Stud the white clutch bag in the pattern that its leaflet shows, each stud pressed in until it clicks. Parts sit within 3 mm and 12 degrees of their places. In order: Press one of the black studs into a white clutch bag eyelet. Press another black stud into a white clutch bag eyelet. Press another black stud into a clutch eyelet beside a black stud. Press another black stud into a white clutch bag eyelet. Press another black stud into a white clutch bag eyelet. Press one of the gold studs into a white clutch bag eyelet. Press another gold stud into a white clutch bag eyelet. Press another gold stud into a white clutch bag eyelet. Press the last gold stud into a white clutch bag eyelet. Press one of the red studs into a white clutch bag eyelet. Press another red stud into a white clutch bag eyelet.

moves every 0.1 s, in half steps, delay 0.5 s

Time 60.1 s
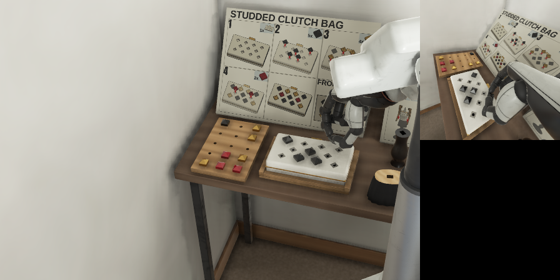C540 R557738527466593489466499594004t525548655i526583656m509564589r486561580l469559572e581623417

hold
hold
hold
R500500497
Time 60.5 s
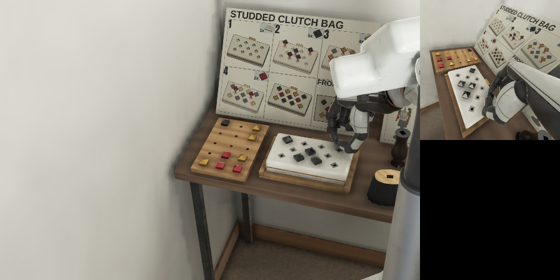C540 R558740526467594489467500594004t525548655i526583656m509564589r486561580l469559572e581623418

R499504496
R500506497
R502510499500498500500
R502510499
R500510500
R502512499
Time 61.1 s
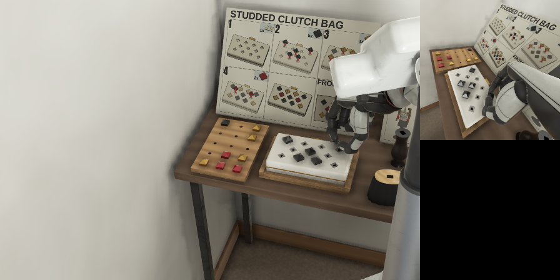C540 R558741526467594488467500594004t525548655i526583656m509564589r486561580l469559572e581623418

R502512499
R500498500
hold
hold
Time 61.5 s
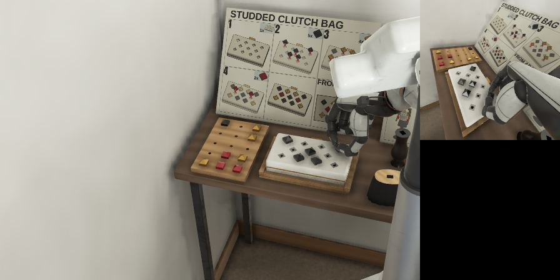C540 R558743526467594488466500594004t525548655i526583656m509564589r486561580l469559572e582623420

R502498499
hold
hold
Rt500505498
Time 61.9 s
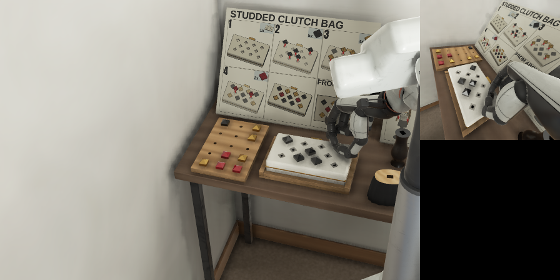C540 R558744526467594488466500594004t525548655i526583656m509564589r486561580l469559572e582623420

R500496497t500502499i500498499
R500494497t500499500i500501500
R500492497i500501500
R499482498500496500500t500497500i500502500
R494476502500490500500t500497500i500503500
R471480515500478500500t500495500i499506500m500499504r500499502l500499502
R445490527500468500500t500497500m500499508r500500505l501496504
R427498537498464501500m500499508r500499506l501497507
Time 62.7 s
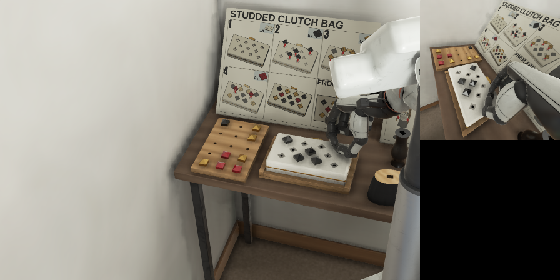C540 R558743526467594488466500594005t525548655i526584657m509564589r486561580l469559572e581623419

R421500542498462501500m500500509r500495507l501499505
R416500542501462502500m500500508r500496506l500500503
R415498544501462502500m500499507r500498506l500500502
R414496542501464502500r500501505l500500502
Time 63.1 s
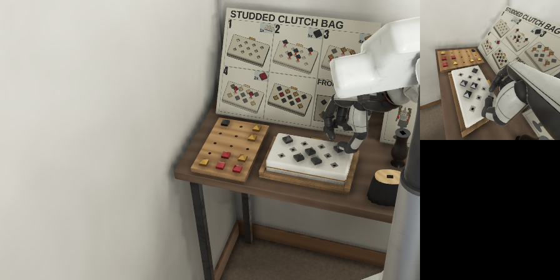C540 R555740527468594486458500591009t525545655i526587657m509564589r486561580l469559572e582623421

R415498544501464504500r500500503l501500502
R416500542501464504500m500500501r500500502l501500502
R421504542500464503500l501500502
R429512535501464502500l500500503
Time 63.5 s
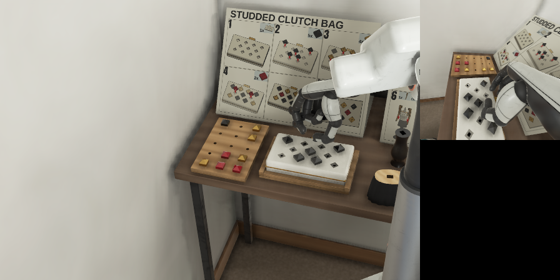C540 R536739534475594476432501573013t525543655i525591657m509562602r486556589l469556579e579628441

R441520528502464503500
R462522517501470504500
R482520506500478503500
R494514499501490502500
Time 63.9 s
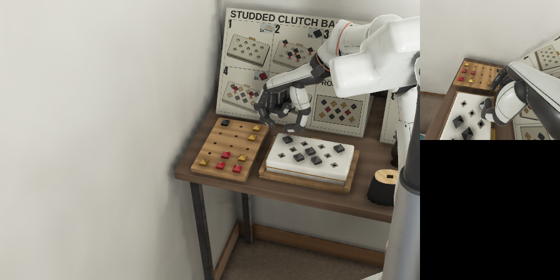C540 R520739541482594470416501554012t525543655i525591657m509561605r486557593l470556581e575634454

R499510498
hold
R503502500
hold
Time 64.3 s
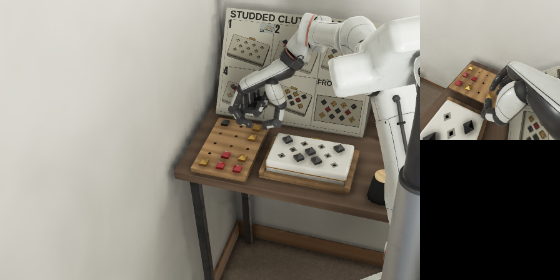C540 R507744546491593466404501528012t525543655i525591657m509561605r486557594l469556584e568647470

hold
hold
R490516503
R481532508
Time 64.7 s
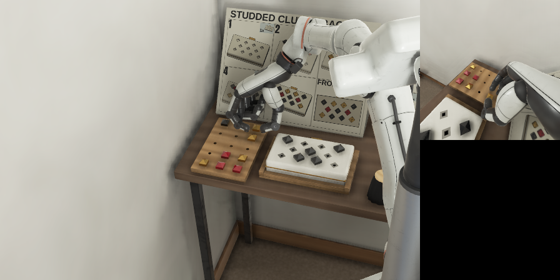C540 R507746546491594466403500525012t525543655i525591657m509561605r486557594l469556584e568648470

R485532507
R497518502
R502508499
R502504499
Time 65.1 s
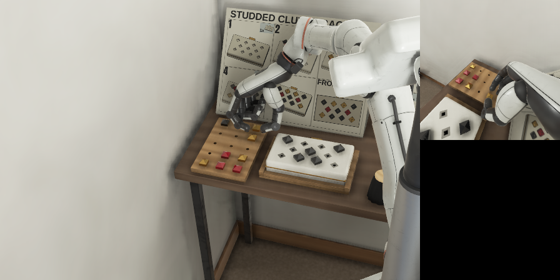C540 R506747547491594466403500526012t525543655i525591657m509561605r486557594l469556584e567649471

R502502499
hold
hold
Rt499503500i500497500
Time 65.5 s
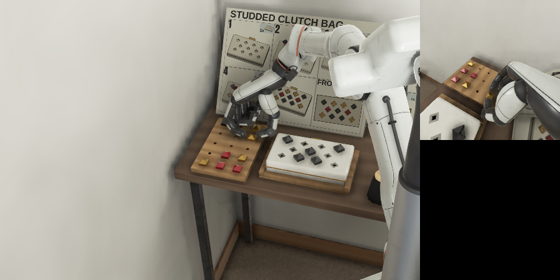C540 R504753548491594466403500525012t525543655i525591657m509561605r486557594l469556584e566651473

Rt500505500i501495500
Ri501495500
Rt500503500i500495500
Rt500502500i500495500
Ri500495500
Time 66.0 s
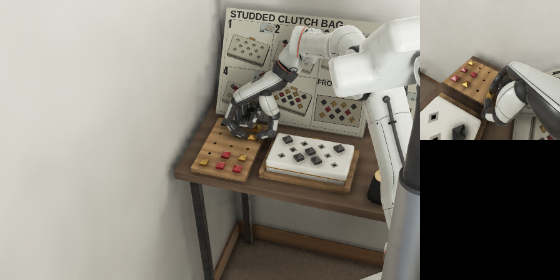C540 R504753548491594466403500526011t525543655i525590657m509561605r486557594l469556584e566651473

Rt500498499i500499499
Rt500501499i500498498m500500499r500500499l501500499
Rt501504498i501496497m500500496r500500496l501500496
Rt500507498i501493498m500500495
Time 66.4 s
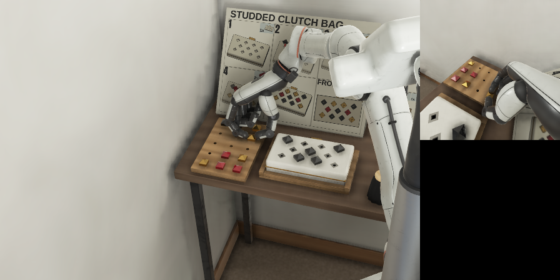C540 R504753548491594466403500526004t525548655i525585657m509561605r486557594l469556584e566651473

Ri501494498m500500495r500500496l501501496
Rm500500495r500500496l501501496
R502498499t501506497m500500496r500500496
R502494499m500500496r500501496l500501497
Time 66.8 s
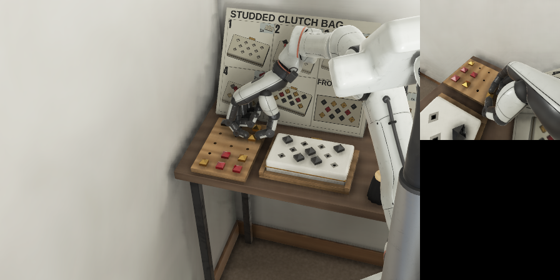C540 R504753548491594466403500526004t525547654i526583656m509562604r486557592l470556583e566651473

R499488498500498500500m500500496r500501496l500501497
R499480498500494500500
R502472496500488500500m500500496r499501496l500501497
R505458491500478500500
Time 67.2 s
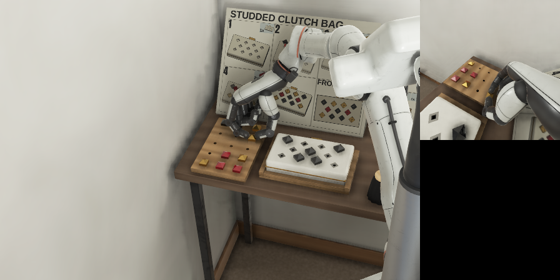C540 R504753548491594466403500526003t524547655i526583657m509562597r486557587l470557578e566651473

R509448483500470500500m500501497r499501497l500501498
R518452468498466501500m500502498r500502498
R527464451497466500500
R531478443497464500500
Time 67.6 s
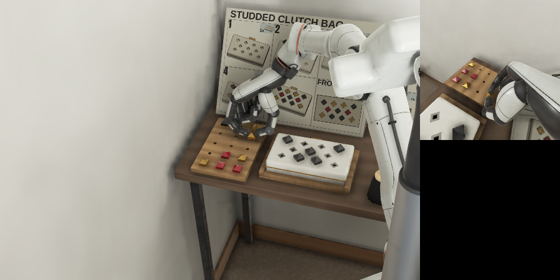C540 R504750547492594466403500523003t525547655i526583657m509562593r486558583l470558575e566651473

R533486439497464500500r499502499
R533494439496464498500
R534496440496464498500
R533498441496464498500
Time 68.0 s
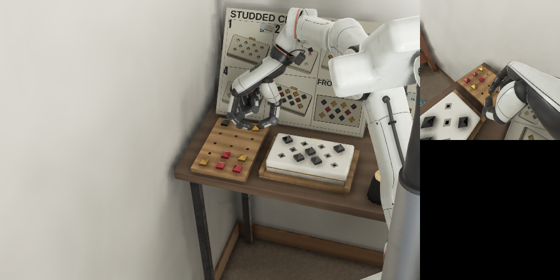C540 R508741541499594466400499501004t525547655i526583657m509563590r486559580l469559573e566651473

R533500444498466497500
R524504456498472497500
R515508470496478498500
R506510485496486498500
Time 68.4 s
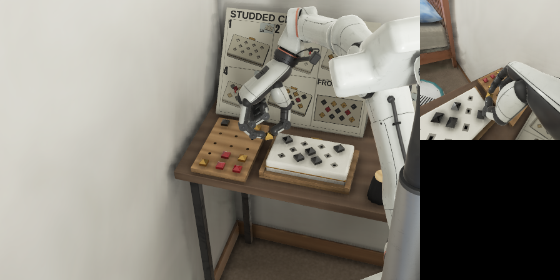C540 R516738528508594467403499475004t525547655i526583657m509564589r485561579l469559573e566646468

R502510493
hold
hold
R502500499
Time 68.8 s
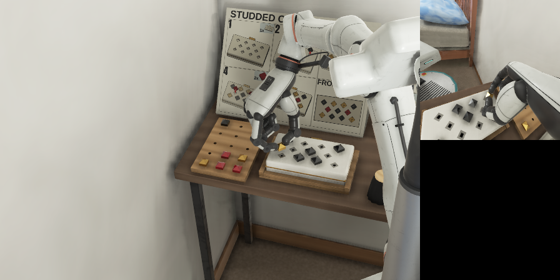C540 R523739516516594470412500452004t525547655i526583657m509564589r485561579l469559572e565643464

hold
hold
hold
R502500499500502500500
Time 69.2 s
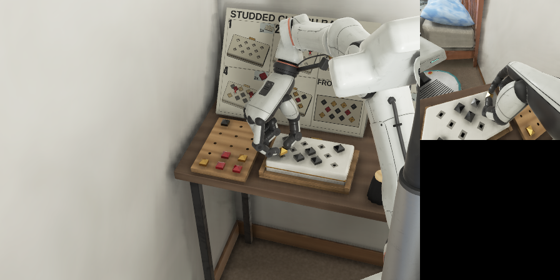C540 R524741515518594470414500450004t525547655i526583657m509564589r485561579l469559573e565644465

R501502502500508500500
R501506502500508500500
R501508502501504502500
R502510499
R500510497
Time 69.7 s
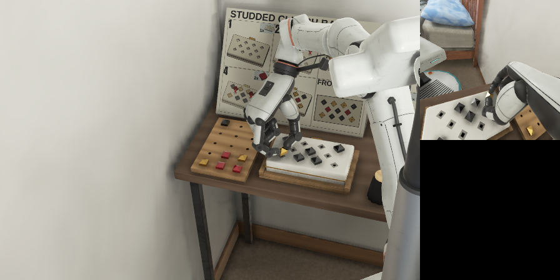C540 R524741516518594469413500450004t525547655i526583657m509564589r485561579l469559573e565644465

R502512499
R502510499
R503510498
R502498499
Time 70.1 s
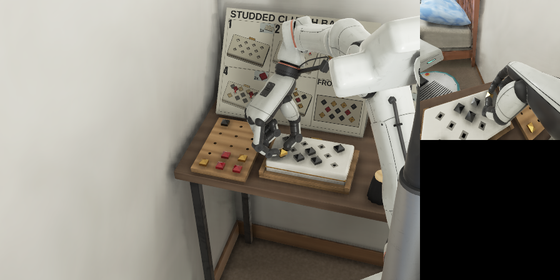C540 R524742516516593469411500454004t525547655i526583657m509564589r485561579l469559573e565644465

hold
hold
hold
hold
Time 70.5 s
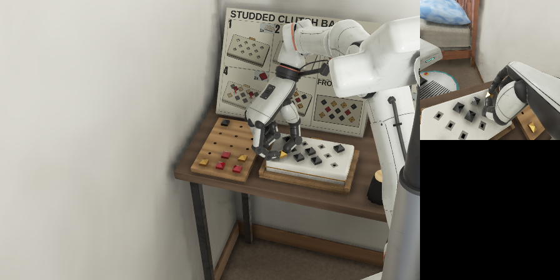C540 R523744516516594469411500454005t525547654i526582656m509564589r485561579l469559573e565644466

hold
R503498498t500504498i500496498
R502496499t500501500i500499500l500501500
Rt500499500i500501500l500500501
R502492499t500498500i500502500l500499500
R503482500500504500500t500497500i500503500l501499500
R499474506503510500500t500495500i499507500m500499505r500498503l501498503
R492478529508518501500t500497500m500498510r501496505l501498505
R486488554511528501500m500498511r501497509
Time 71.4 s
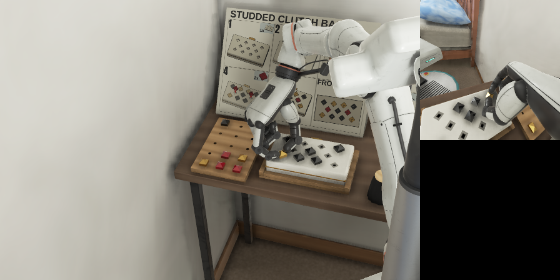C540 R523744516516594469411500454005t524547655i525583657m509564589r485561579l468560573e565644466

R482494565512532503500m500500509r500499505l501498508
R480496566514534502500m500500506r500500503l501499506
R480496566517532502500t500501500r500500503l501499506
R480498566517532502500m499500502
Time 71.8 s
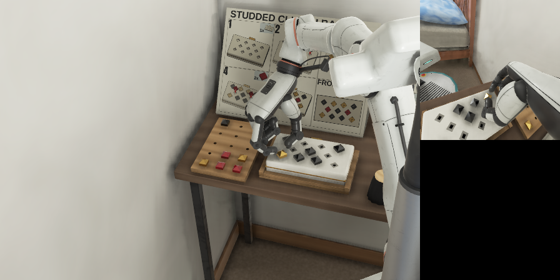C540 R523740518515594469409501458011t524543655i525588657m509563592r485560581l469558574e566643464

R482500568515534503500r500500503
R482506568516534505500r500500503
R484518561518532504500m500500501r500500503
R487526548517532502500
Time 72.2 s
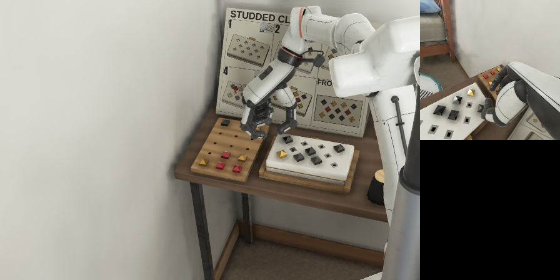C540 R517740535507597476401503484012t524542655i525590657m509561604r486557588l470556583e567644466

R491528527516528500500
R496524511514522502500
R500516503
R502510499
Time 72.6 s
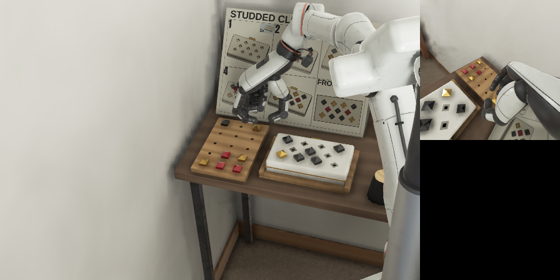C540 R512741549501598483400502506012t524543655i525590657m509561605r486557592l470555585e568645467

R502506499
hold
hold
hold
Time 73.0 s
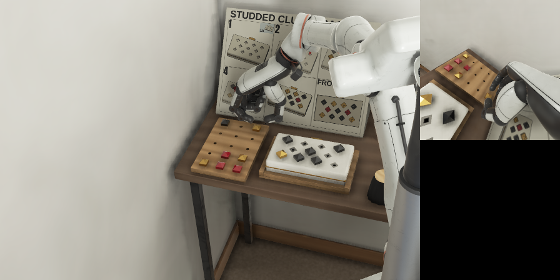C540 R510747556499600490403501524012t524543655i525591657m509561605r486557593l470555585e567644465

R492510503
R485522507
R488524504
R497516500
R502508499
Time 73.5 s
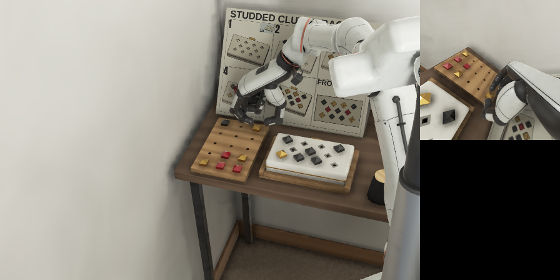C540 R510748556498600492403500524012t524543655i525591657m509561605r486557593l470555585e568643465

R502504499
R502502499
hold
hold
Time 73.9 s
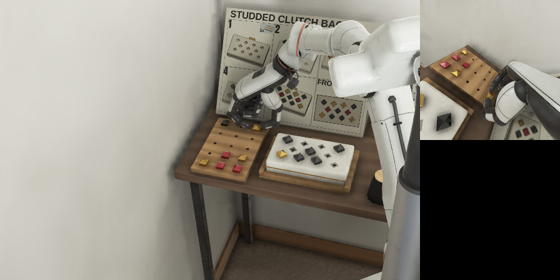C540 R508753557499600492403501524012t524543655i525591657m509561605r486557593l470555585e566645467

Rt500502500i500497500
Rt500505500i501495500
hold
Ri501495500
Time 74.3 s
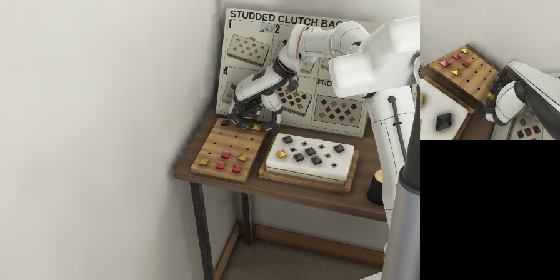C540 R508754557498600492403500524012t524543655i525591657m509561605r486557593l470555585e566646468

Rt500502500i500495500
Rt500502500i500495500
Rt500499499i500499499
Rt500501498i500497497m500501498r500500498l500500498
Rt501504497i501495497m500500495r500500496l501500496
